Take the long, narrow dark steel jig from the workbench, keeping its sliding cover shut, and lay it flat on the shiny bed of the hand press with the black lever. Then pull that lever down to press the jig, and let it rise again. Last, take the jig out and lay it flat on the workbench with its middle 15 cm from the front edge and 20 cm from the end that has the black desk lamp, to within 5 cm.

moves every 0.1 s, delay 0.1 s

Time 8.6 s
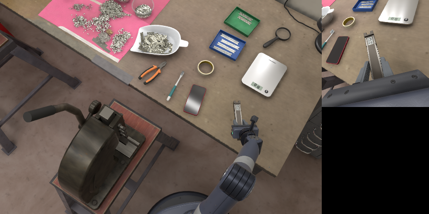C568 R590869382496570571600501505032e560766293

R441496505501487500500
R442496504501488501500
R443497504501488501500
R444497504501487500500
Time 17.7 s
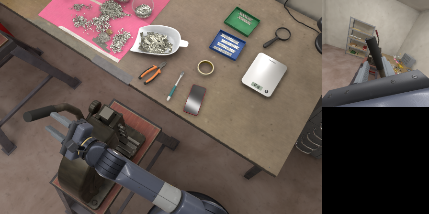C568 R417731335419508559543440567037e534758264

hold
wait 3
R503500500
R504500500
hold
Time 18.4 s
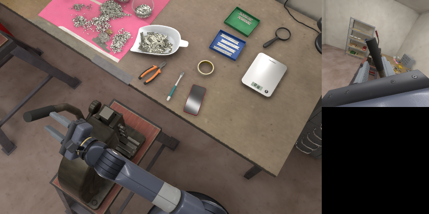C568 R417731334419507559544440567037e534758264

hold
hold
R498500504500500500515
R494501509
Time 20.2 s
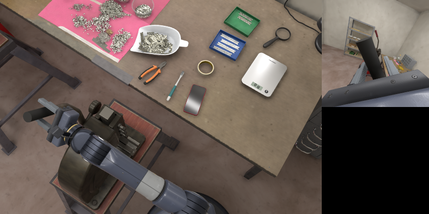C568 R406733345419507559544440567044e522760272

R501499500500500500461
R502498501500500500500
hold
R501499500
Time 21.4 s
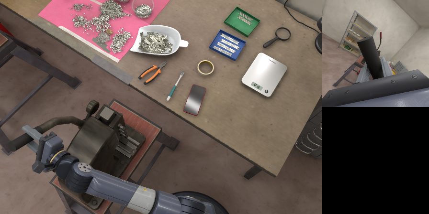C568 R394742327421504561534419549031e520760268

R478537461514498489500
R480539464513499489500
R482542466513499489500
R483545468513499489500
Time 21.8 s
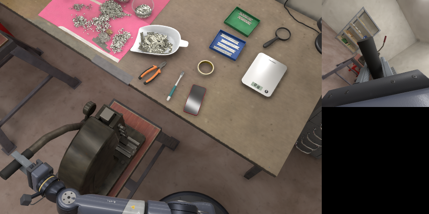C568 R384757311421501562521406529031e515761266

R486547472513499490500
R488549475513499490500
R490551478513499489500
R492553480512500489500
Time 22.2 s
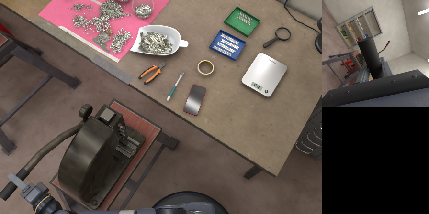C568 R376775300421499562507400507031e507764263

R494555483513500489500
R496555486513500490500
R499550490511500491500
R501544493509500492500
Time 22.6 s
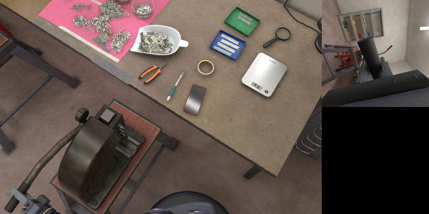C568 R372797293421497561492402484031e498767261

R503532496505500494500
R504522498502500496500
R505513499500500498500
hold
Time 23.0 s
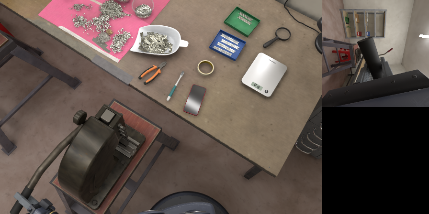C568 R371807292421496561486404475031e492770260

R505509500
hold
R505508500
R505502500497500500500
R506493501494500501500
R507479503491500504500
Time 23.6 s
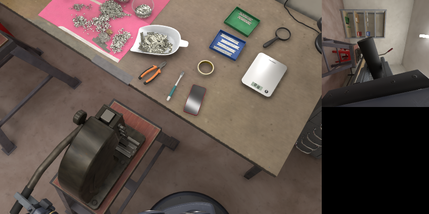C568 R371806292421496561486404476031e492771260

R509465506487500507500
R511456510485500508500
R512454513484500509500
R514452516484500510500
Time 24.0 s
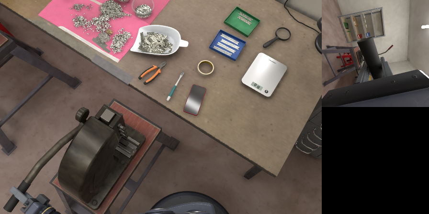C568 R373790295421499561495400493031e499767261

R516452519484501511500
R517453523484501511500
R519455525484501511500
R520458528484501511500
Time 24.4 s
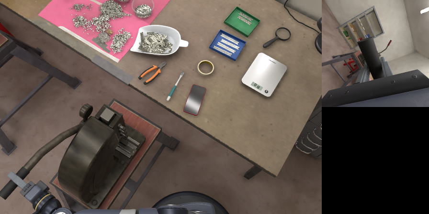C568 R378769303420503560509402516031e508763263

R521460530484502511500
R522463533485502511500
R523465534485502511500
R524468537485502511500
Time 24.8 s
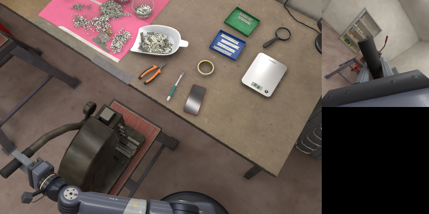C568 R387752315420504559523410537031e516761266

R526470539484502511500
R527473542484502510500
R527476542485502510500
R525481539486502509500
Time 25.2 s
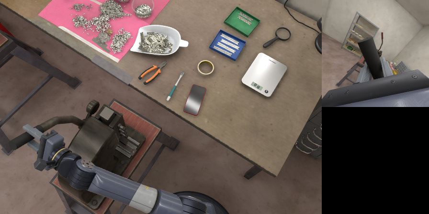C568 R397739331419506558535425556031e520760269

R521486534488502508500
R516491526492502506500
R510495517495502504500
R504498508
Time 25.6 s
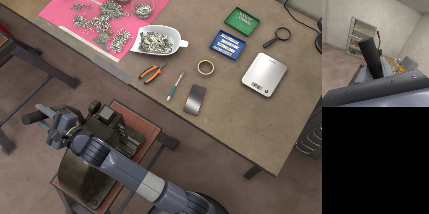C568 R406733343418507557541438567031e522760271

R501500503
hold
hold
R500500501499501500515
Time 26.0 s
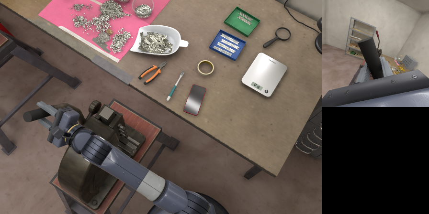C568 R406733344419507558542439567031e522760272

hold
hold
hold
R505499498
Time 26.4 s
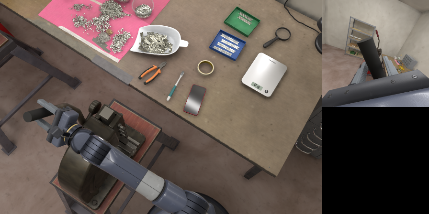C568 R406733344419507558543440567046e521760272

R511499494
R520498487
R530497480
R537505479497501500500
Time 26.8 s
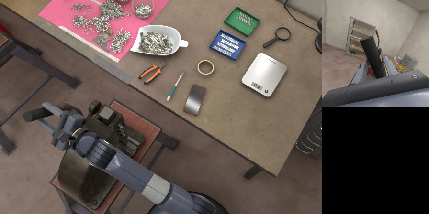C568 R411733341419507558543440567046e526759269

R538521484491502499500
R537534490486503498500
R533541496483504498500
R530544499482504498500
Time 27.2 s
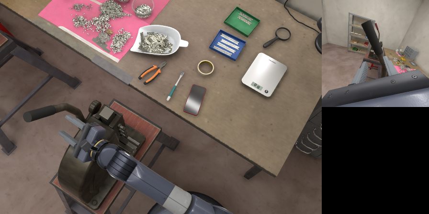C568 R427743334421517559545449574046e542758260

R529545499481504498500
R529546499481504498500
R528544499482504497500
R528545499482504497500
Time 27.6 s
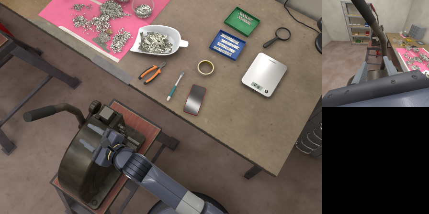C568 R439763334425534556548470582046e550759254

R528548499482504497500
R526549500484504497500
R525552501486503496500
R522551501488502495500
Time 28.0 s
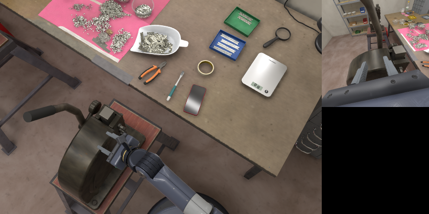C568 R451784333430551550552490585046e554761248

R520551502489502495500
R517552503490502495500
R515554504492502494500
R513553505494501494500
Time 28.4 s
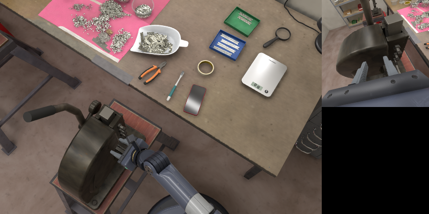C568 R458807334435563542554499584046e553761246

R511552505495500494500
R510552505496500494500
R510554506496500494500
R509553509497500494500
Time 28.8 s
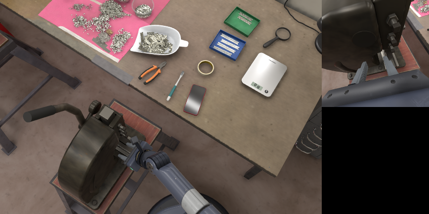C568 R463830336441571538554500584046e547759251

R507552511497501495500
R505552513497501496500
R504551517498500497500
R503546518499500497500
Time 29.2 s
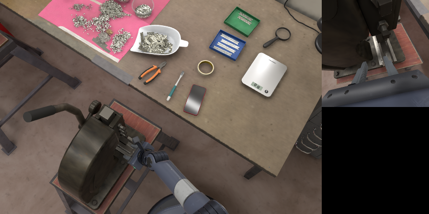C568 R465853342446577535555501584046e537758264

R502542518
R501533515500500499500
R501522510499500499500
R500512506
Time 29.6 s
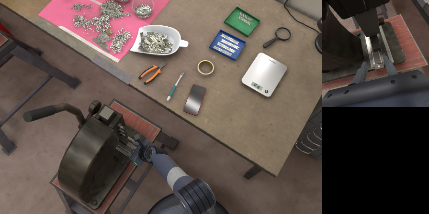C568 R465870349448578534554500584046e527761280

hold
R501500500
hold
hold
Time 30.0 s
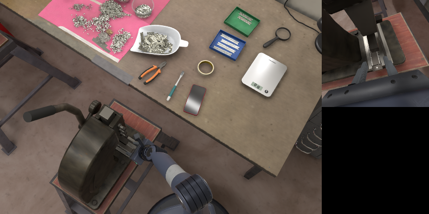C568 R465872350448579533555501584046e525762284

hold
hold
R499499499
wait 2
R501500499
hold
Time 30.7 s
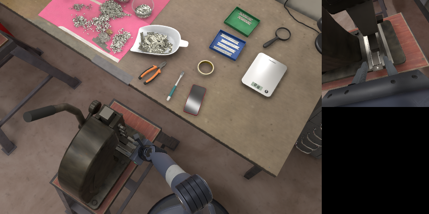C568 R465872350448579533555500584046e525762284

R500500500501500500494
R498500501502500502500
R497501501502500504500
R497502502503500505500
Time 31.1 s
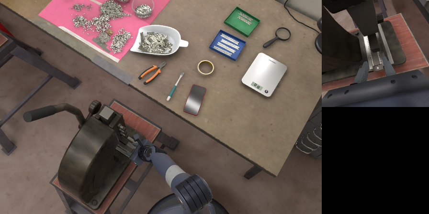C568 R464872350447578534555500584040e524762284

R497502502503500505500
R496502502503500505500
R496503502504500506500
R495503502504500507500
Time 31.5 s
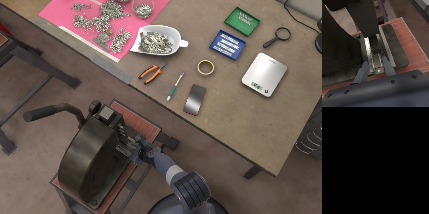C568 R463873351442572538555500584040e523763287

R495502503504500507500
R493503504505499508500
R491504505507499510500
R489505507508500512500
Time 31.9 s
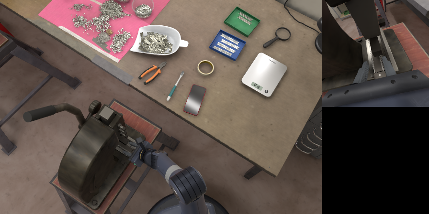C568 R460875352434563542554501584040e520765292

R489505508507501511500
R488506509506501509500
R487505508505500507500
R488505507503500505500
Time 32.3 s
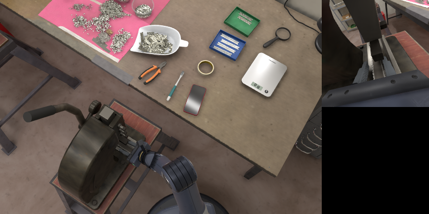C568 R455877356426547548555500584040e514771302

R490504506502500503500
R494502504
hold
hold
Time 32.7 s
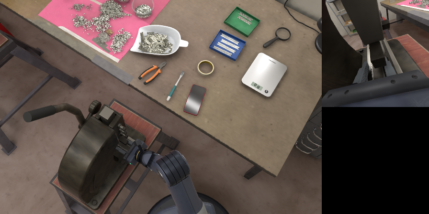C568 R450879358424542550555500584040e510775306

hold
R501500500500500500460
hold
hold
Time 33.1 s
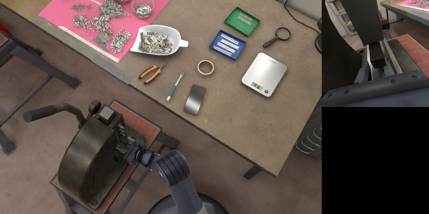C568 R450879359424542550555500584032e510775307

R500499499
R501499498499500499500
R503499498497500497500
R505500496495499493500
